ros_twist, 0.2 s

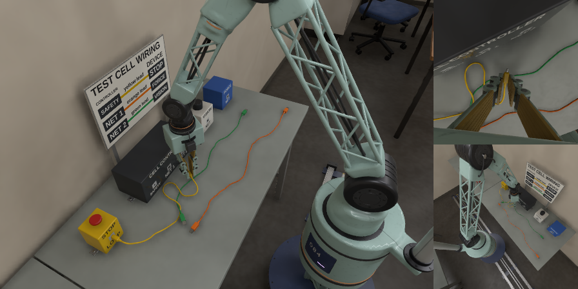R 395 -479 57, -2 -1 -100, -100 4 2, 13. Base. Camera 704 252 977, -37 -61 -70, -85 53 -2

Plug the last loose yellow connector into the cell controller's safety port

twist: {linear: {x: 0.180, y: 0.115, z: 0.009}, angular: {x: 0.01, y: 0.02, z: 0.72}}
gripper: {position: 0.000}
cmd_vel: {linear: {x: 0.000, y: 0.000}, angular: {z: 0.00}}
